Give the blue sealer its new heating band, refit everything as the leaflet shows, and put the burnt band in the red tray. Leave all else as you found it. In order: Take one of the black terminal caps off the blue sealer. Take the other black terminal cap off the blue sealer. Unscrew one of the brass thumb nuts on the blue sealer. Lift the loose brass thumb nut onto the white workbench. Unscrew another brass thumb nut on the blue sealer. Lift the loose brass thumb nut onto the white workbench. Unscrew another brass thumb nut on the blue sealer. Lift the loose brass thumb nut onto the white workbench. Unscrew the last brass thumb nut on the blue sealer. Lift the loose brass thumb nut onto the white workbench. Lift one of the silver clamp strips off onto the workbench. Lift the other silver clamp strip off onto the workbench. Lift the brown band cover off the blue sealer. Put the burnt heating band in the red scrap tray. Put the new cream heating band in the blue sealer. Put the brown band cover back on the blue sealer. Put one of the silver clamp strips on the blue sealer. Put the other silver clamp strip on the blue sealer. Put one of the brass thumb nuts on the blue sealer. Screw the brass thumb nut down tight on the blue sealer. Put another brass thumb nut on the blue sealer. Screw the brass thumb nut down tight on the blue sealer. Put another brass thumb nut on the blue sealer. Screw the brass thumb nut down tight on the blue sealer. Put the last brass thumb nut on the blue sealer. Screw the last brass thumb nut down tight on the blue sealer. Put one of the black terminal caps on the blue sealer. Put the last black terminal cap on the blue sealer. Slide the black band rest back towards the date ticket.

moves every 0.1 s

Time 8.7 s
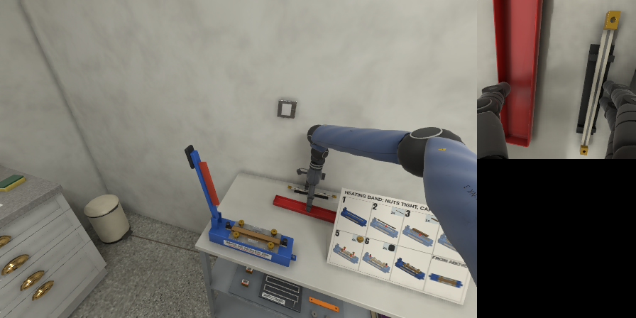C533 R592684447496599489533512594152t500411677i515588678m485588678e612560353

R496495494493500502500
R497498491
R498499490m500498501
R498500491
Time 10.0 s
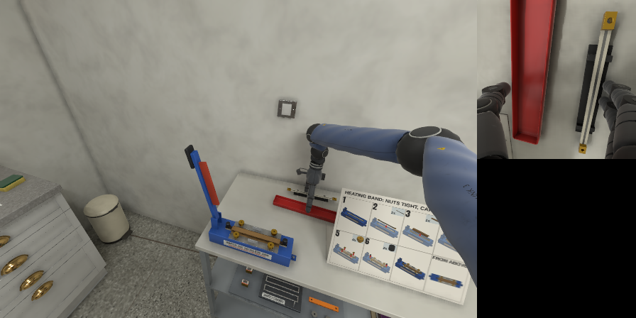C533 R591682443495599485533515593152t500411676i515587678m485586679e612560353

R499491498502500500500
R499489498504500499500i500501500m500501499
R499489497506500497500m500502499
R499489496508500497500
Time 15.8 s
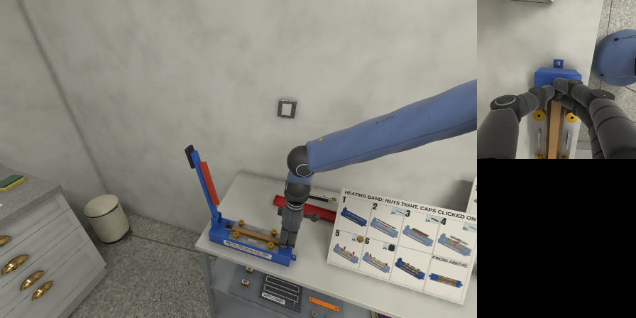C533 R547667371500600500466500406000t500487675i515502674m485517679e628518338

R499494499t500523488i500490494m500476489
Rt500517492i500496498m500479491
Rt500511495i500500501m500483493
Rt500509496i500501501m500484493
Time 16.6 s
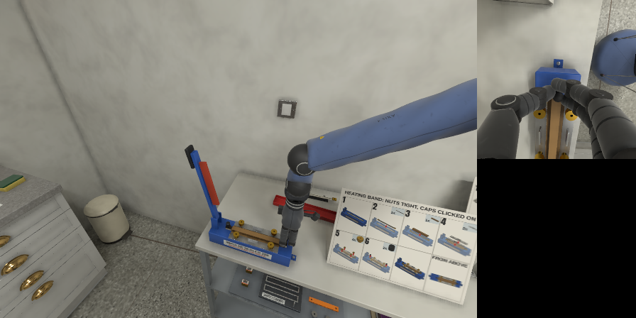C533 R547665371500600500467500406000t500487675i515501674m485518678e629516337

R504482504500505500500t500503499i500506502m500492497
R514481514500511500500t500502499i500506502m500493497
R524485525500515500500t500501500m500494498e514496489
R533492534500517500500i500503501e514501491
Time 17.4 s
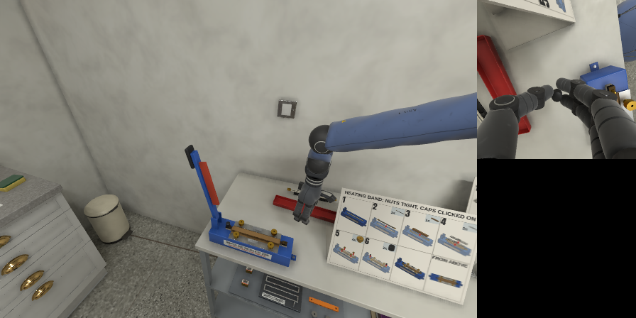C533 R569661394499600499428499430007t500484676i515509677m485517679e641523331

R515542516501521499500i500499500m500495498e501535509
R505549505501519499500t500504499e499538510
R499544500501514499500e498534509
R498532498502509499500t500505499m500495498e497526507
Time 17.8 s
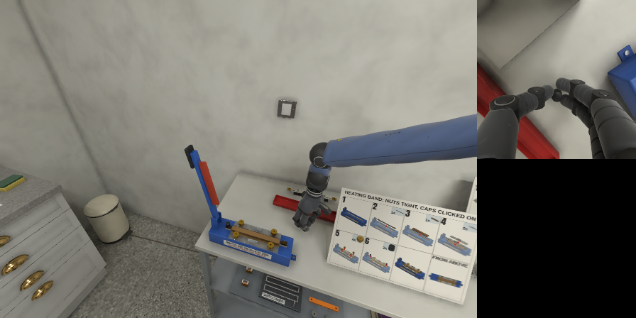C533 R574681398500600498412499453006t500484676i515508677m485517678e640538335

R498518498502505500500m500494498
R498507498
Rt500502499i500501500m500495498
hold
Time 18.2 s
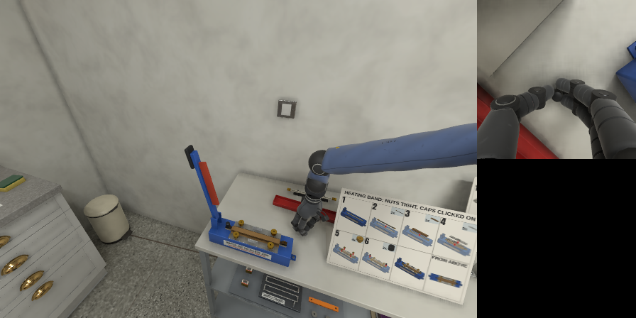C533 R574686398500600500410500457006t500485677i515508677m485517678e640541336

Rm500496499
Rt500502499
Rm500497499
Rt500501500m500499500
Rt500499500m500501500
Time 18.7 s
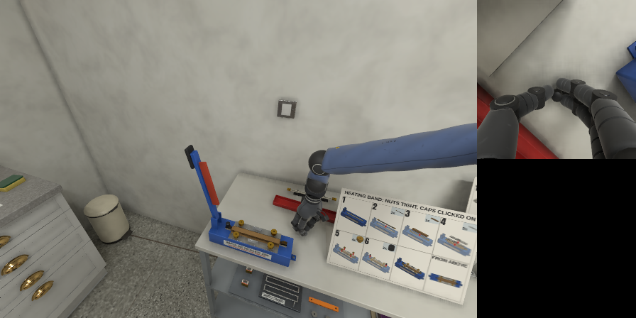C533 R574686398500600500410500457007t500484676i515509677m485517678e641541336

Rt500498500i500502500m500502500
Rt500496500i500504500m500504500
Rt500495500i500505500m500505500
Rt500487500i500516501m500514500
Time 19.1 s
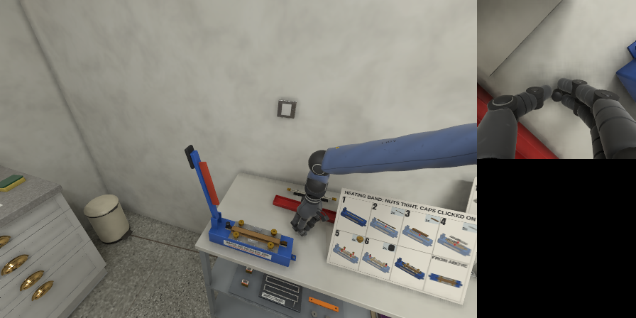C533 R574686398500600500410500457013t500481676i515512677m485520678e641541336

Rt500485500i500516501m500515500
Rt500486500i500513501m500514500
Rt500494500m500510500
R499498499t500502500i500503500
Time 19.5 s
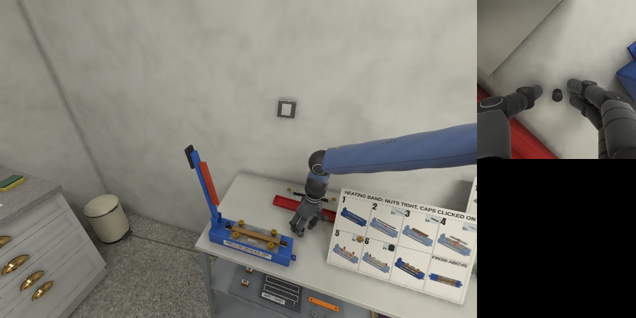C533 R574686398500600500410500457043t500465676i515526678m485535678e641541336

R499492499m500503500
R499484500t500504500m500496500
R499478500m500492500
R498475499m500492500
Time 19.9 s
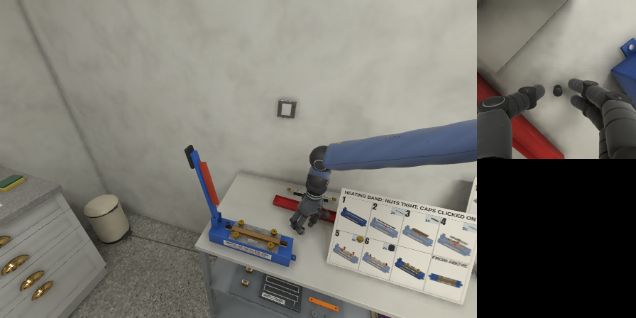C533 R574680398500600500410500457039t500470676i515528678m485534678e642538334

R495465498499499500500e497480498
R488457498499497500500e495474498
R470463497500492499500e485479506
R454476495500488499500e474486515
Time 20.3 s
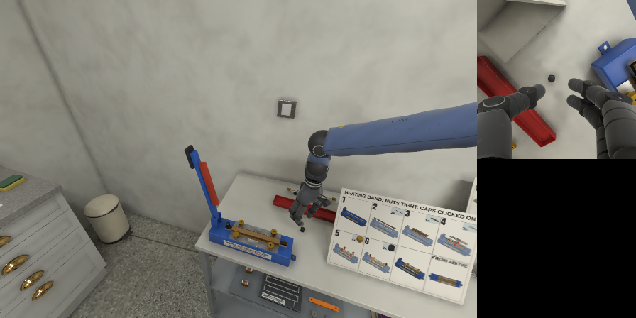C533 R567665398500600500412500452036t500470676i515528678m485529678e639528334

R446486496499486500500e467491520
R444493495499485500500e466496521
R444495494500485500500e464498521
R444496493500485500500e462497520
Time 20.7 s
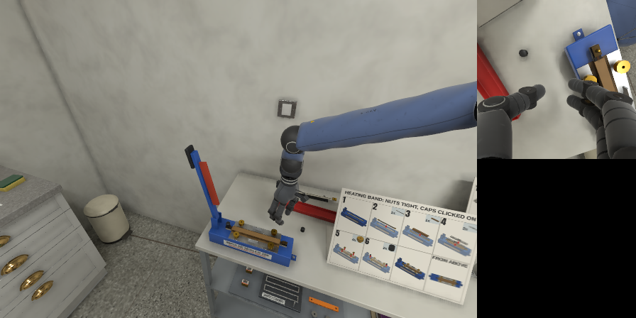C533 R544661396500600500425500433036t500470676i515528678m485529678e623524343

R444496494500485500500
R444496494500485500500
R444496494500485501500e460499516
R444496494500485501500
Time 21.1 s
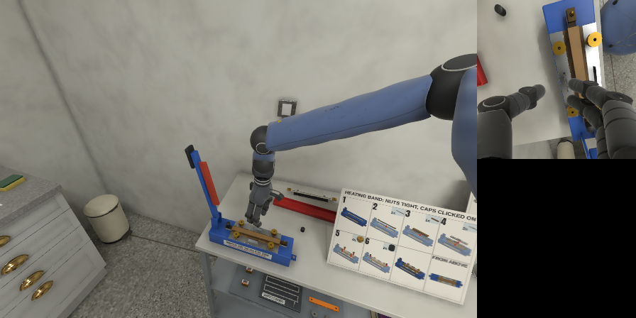C533 R519660393500600500443500418036t500470676i515528678m485529678e605522351

R444495494500485500500
R445496494500486500500
R452496495500488500500e461498509
R464497496500490500500
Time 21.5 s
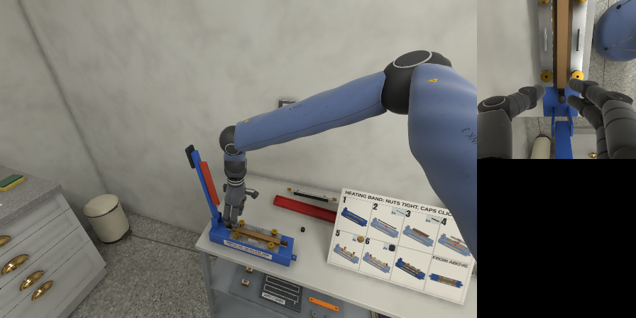C533 R497658391501600499462500408036t500470676i515528678m485529678e585521356

R480498497
R494499498500499501500
hold
hold
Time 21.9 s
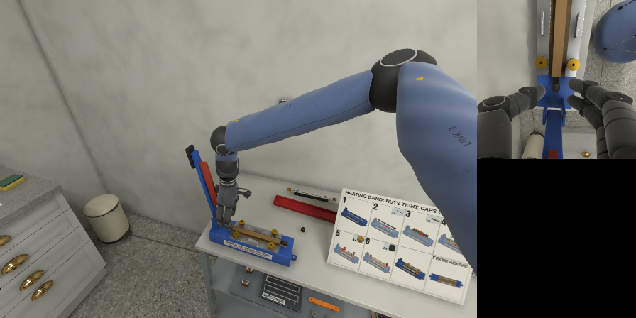C533 R492658391500600499466499406036t500470676i515528678m485529678e581521357

hold
hold
hold
R499499500
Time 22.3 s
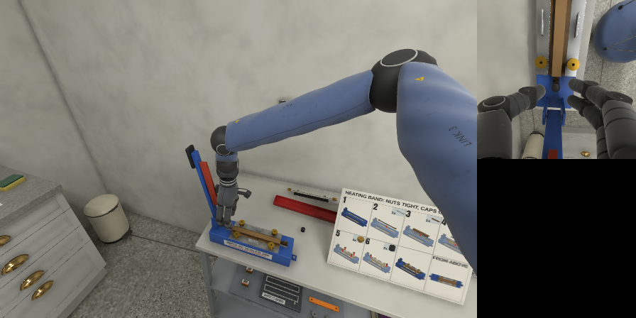C533 R492658391500600499466499406036t500470676i515528678m485529678e582521357

R499499500
hold
hold
R499511500t500501500i500499500m500499500
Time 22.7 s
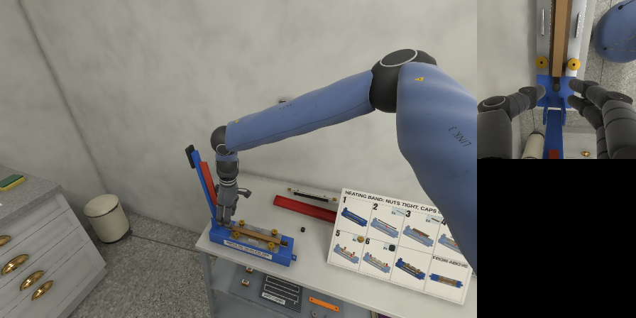C533 R491659391500600500466499406036t500470676i515528678m485529678e581521357

R500523501501501500500t500507498i500495499m500495499
R500522501t500502500i500499500m500499500
R499513500t500508498i500494499m500494499
R498505499t500499501i500500501m500499501
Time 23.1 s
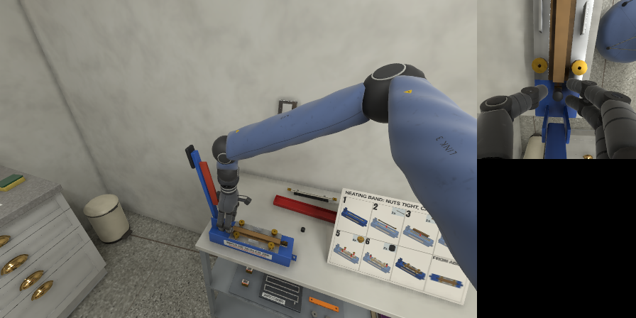C533 R492667391500600500465500406029t500474676i515526677m485526677e581528359

Rt500505499i500496499m500496499
R499498499t500497502i500502501m500501501
Rt500497501
Ri500502501
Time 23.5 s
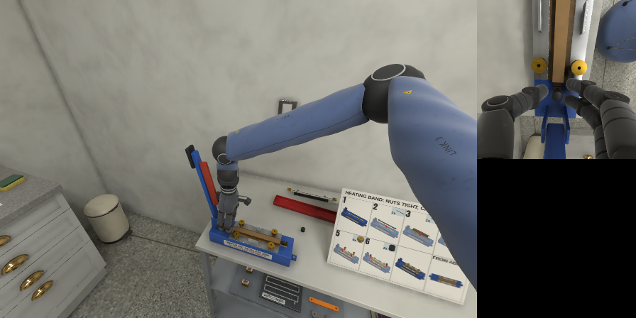C533 R492667391500600500465500406029t500474677i515525678m485525678e581528359

hold
Rt500505500i500495500m500495500
Rt500505500
Rt500505500i500494500m500495500
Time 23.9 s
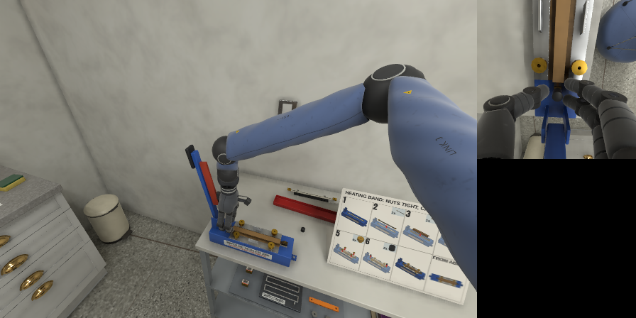C533 R492667391500600500465500406022t500477677i515522678m485521678e581528359

Rt500505500i500494500m500495500
Rt500505500i500495500m500495500
Rt500505500i500494500m500495500
Rt500505500i500494500m500494500
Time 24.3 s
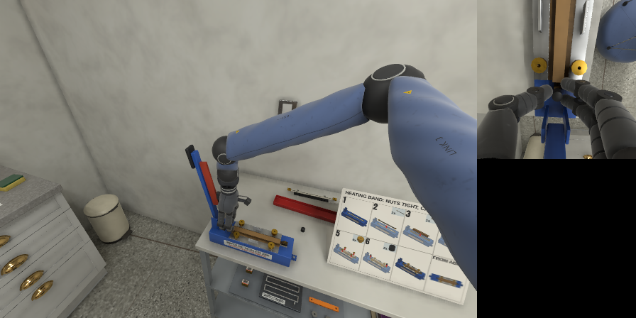C533 R492667391500600500465500406011t500483677i515515678m485517679e581528359

Rt500505500i500494500m500500499
Rt500500499i500494500m500500499
Rt500499500i500494500
Rt500512495i500492496m500488496
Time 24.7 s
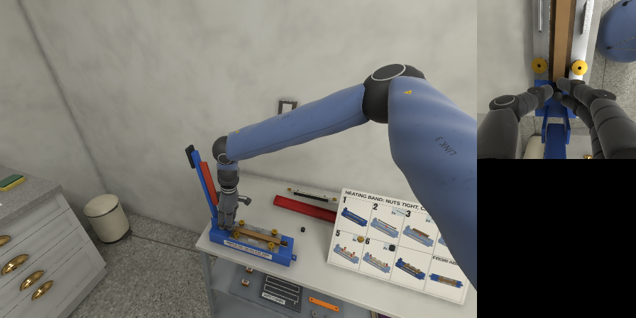C533 R492667391500600500465500406008t500483677i515508678m485518678e581528359

R500499499t500525488i500484491m500478492
R500498499t500529484i500482489m500475489
R499497498t500529484i500486492m500473488
R499496498t500530483i500489494m500470486
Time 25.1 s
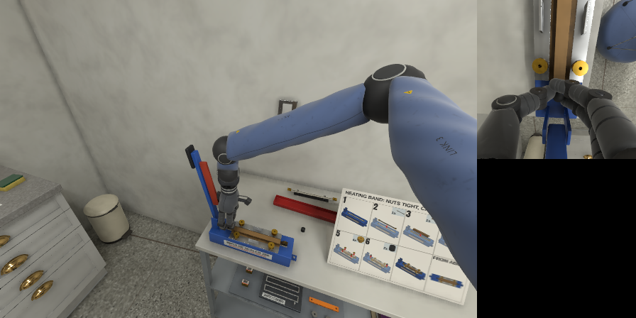C533 R492667391500600500465500406000t500487675i515498672m485517678e581528358

R499494498
R499494498t500528484
R499496498i500489494m500469485
hold
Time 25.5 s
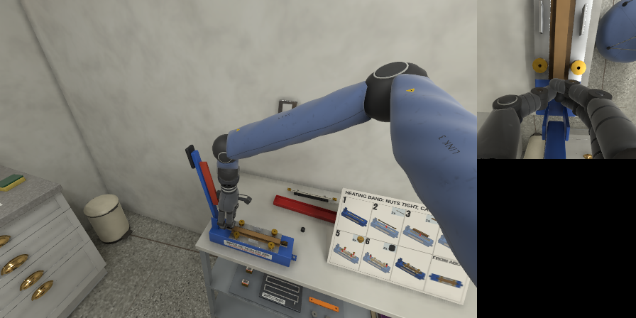C533 R492665391500600500465500406000t500489675i515498672m485518679e581527359

hold
hold
R499491499t500522488i500492496m500473488e498494499
R500483501500502500500t500517492i500496499m500478491
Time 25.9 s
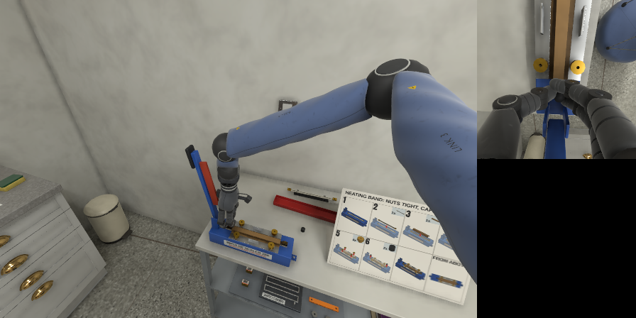C533 R492663391500600500465500406000t500489675i515498672m485518679e581526358

R505480511500508500500t500512495i500500501m500482493
R512481523500514500500t500507498i500503502m500485495
R520488536500517499500t500506498i500504502m500487495
R525497544499518499500t500505498i500505502m500488496e505508501
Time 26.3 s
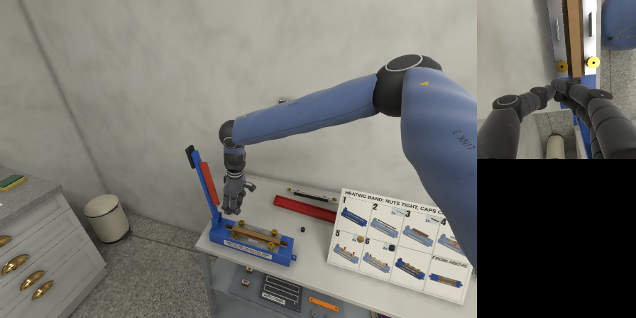C533 R499657404500600500446500416000t500487676i515501674m485518679e585524357

R525502547500519500500t500504498i500505502m500489496e504512502
R523507544501520500500t500503499i500504502e501518504
R517523531501521499500i500503501m500490497e499529506
R510540518501521499500m500491497e496539508
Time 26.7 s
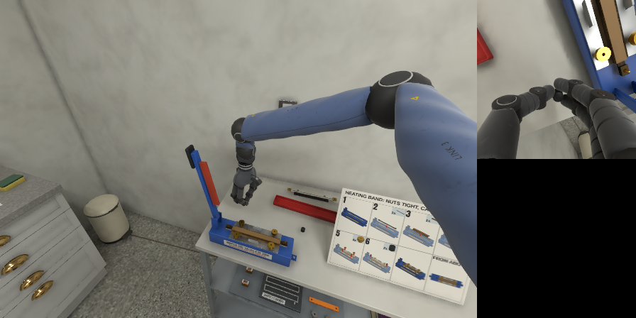C533 R508665421500600499422499437003t500486677i515505676m485517679e586531359

R503549508501520500500t500504499e495544508
R499549501501517500500e496542506
R499539498502512500500i500501500e496534504
R499526497502507500500t500504498m500492497
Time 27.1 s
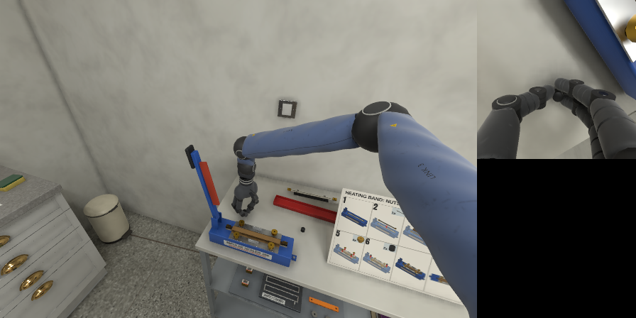C533 R509683422500600499411499455004t500485677i515506676m485517679e584548361

R499511498501503500500
hold
Rt500505498m500494498
hold
Rt500504499m500496499
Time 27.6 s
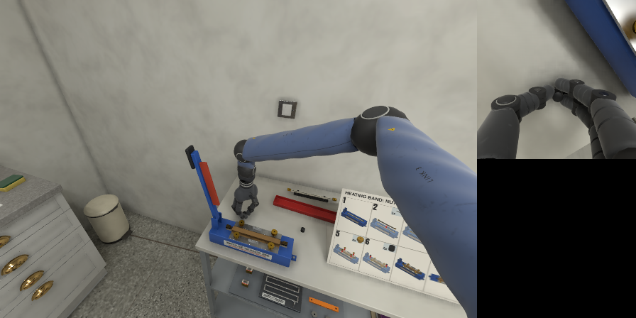C533 R509686422500600500409500458004t500485677i515507676m485517678e585550361

Rt500501500m500498500
Rt500499500i500501500m500501500
Rt500498500i500502500m500502500
Rt500496500i500504500m500504500
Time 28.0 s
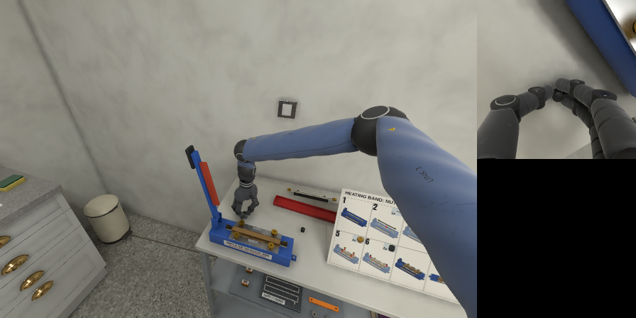C533 R509686422500600500409500458007t500484677i515508676m485518678e585550361

Rt500495500i500505500m500505500
R499500499t500488500i500515501m500512500
Rt500487500i500515502m500512500
Rt500488500m500512500
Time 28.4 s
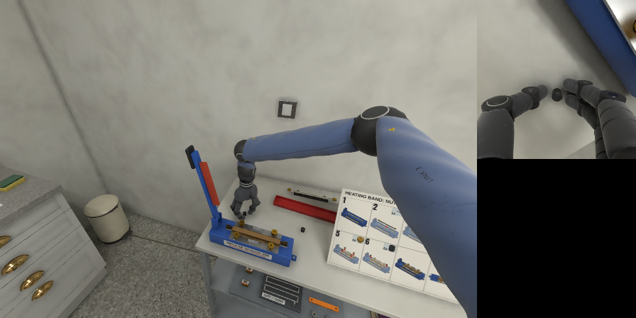C533 R509686422500600500409500458029t500473676i515521677m485527678e585550361

Rt500492500i500506501m500508500
R499498499
R498492499t500502500m500498500
R498483499
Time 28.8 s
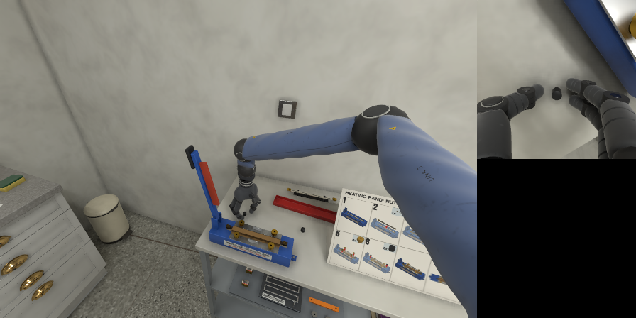C533 R509684422500600500409500458037t500469676i515525678m485532678e585550361

R499474499t500504500m500496500
R499469499t500503500m500496500
R499464499i500498500m500499500e499479498
R499464499t500509497i500493498m500493498
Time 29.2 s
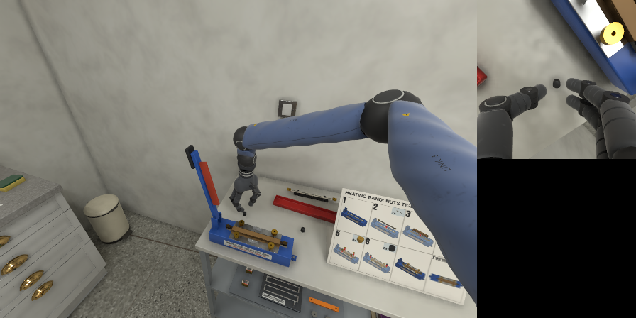C533 R509670422500600500409500458031t500473676i515524678m485528678e587541360

R499476499t500501500i500499500m500499500
Rt500507498i500496499m500494499
Rt500496502i500505501m500501501
Ri500504501
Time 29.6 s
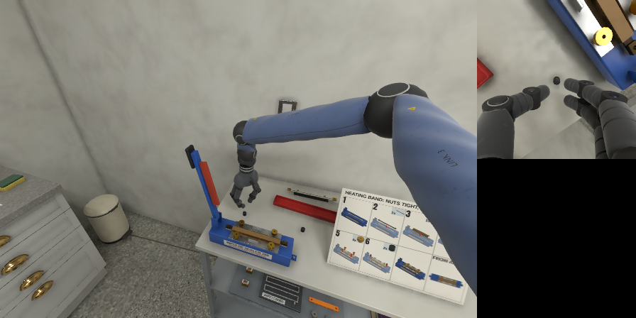C533 R509666422500600500409500458025t500476676i515522677m485524677e587537359

Ri500505501
R499498499t500489504i500511504m500510504
Rt500472506i500529505m500531506
Rt500449504i500551503m500545504
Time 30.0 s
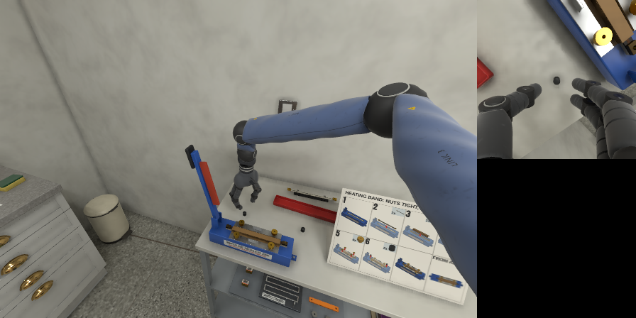C533 R509666422500600500409500458064t500456682i515542683m485543683e587537359

Rt500448497i500551498m500553497
Rt500462494i500535495m500538494
Ri500520495m500522495
Ri500509497
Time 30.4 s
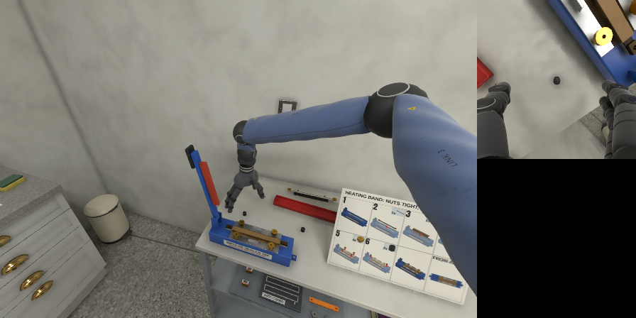C533 R509666422500600500409500458152t500410678i515588679m485589679e587537359

Rt500497498
R499497498500502500500t500503499i500497499m500496500
R502489492500513500500t500511500i500489500m500488500
R506481484500524500500t500513500i500488500
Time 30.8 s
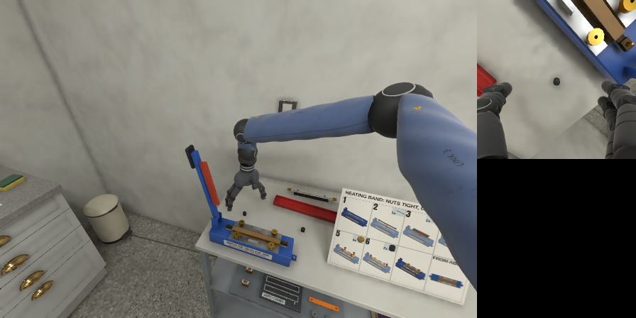C533 R510663420500600500404500471143t500416677i515582679m485582679e589537358

R511482471500533500500t500511500i500489500m500490500e528500493
R515487460500538500500t500507499i500489499m500490499e534504491
R518493453500538500500t500505500i500489500m500489500e538509489
R519498450499538500500t500505500i500489500m500489500e538512488
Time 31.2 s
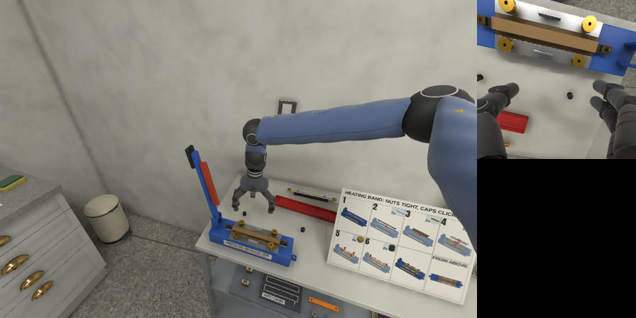C533 R517659402500600501404499527120t500426677i515568678m485569678e605538354

R519500449499538500500t500506500i500488500m500488500e537513487
R519500449499538500500t500507500i500488500m500489500e536513486
R519500449498538500500t500508500i500488500m500489500e535512485
R519500450498538500500t500509500i500488500m500488500e532511485
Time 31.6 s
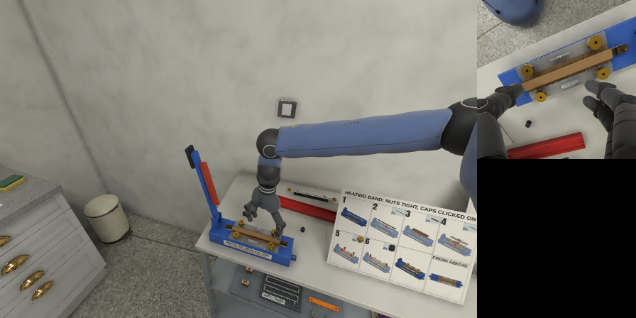C533 R526659380500600501436499577098t500435677i515554678m485556678e622542348

R517504457499535500500t500509500i500488496m500488499e522495487
R512506467499529500500t500509500i500488491m500488494e509476491
R506505480499518499500t500509500i500487485m500488488e502479496
R501501493t500509500i500488486m500488484e500492499
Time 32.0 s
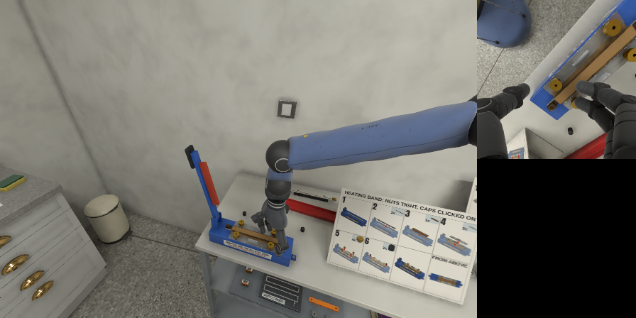C533 R531661368500600501467499594070t500446677i515537667m485539670e627536344

Rt500510497i500490491m500489488
R500499500499500500500t500512490i500496496m500490493
R500499499t500512486i500498499m500497498
Rt500512485i500497499m500496499
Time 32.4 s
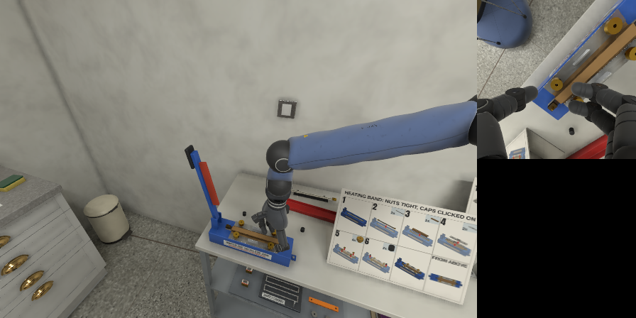C533 R531661368500600500467500594048t500459668i515531660m485529660e627535344

Rt500510491
R498499499t500508496
Rt500499503i500498499m500498499
Rt500493503i500499500m500499500
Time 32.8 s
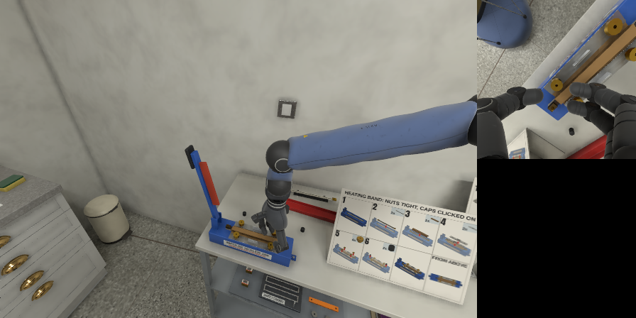C533 R531661368500600500467500594038t500467661i515528659m485527660e627535344

Rt500500499m500500501
Rt500508496i500499500m500499500
Rt500514494i500495498m500495498
Rt500501499i500500501m500501500
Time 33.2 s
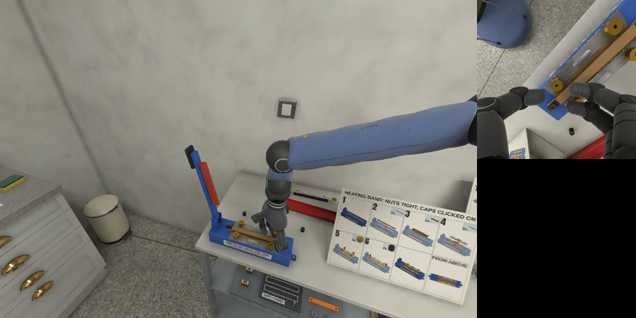C533 R531661368500600500467500594028t500475657i515525659m485525659e627535344

Rt500498501i500501501
R499504499t500497501i500501501m500501501
R499516499t500503499i500497499m500496499
R499524499t500501500i500499500m500499500
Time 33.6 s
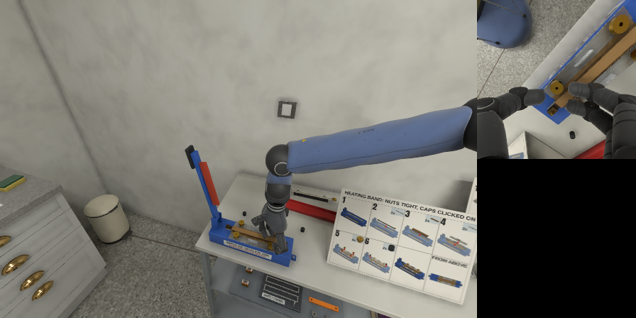C533 R531665368500600500467500594032t500472658i515526660m485526660e627538345

R499520499t500506498i500495498m500496498
R498512500t500501500i500499500m500499500
R498504499t500504499i500497499m500496499
Rt500499501i500501501m500501501e502499499
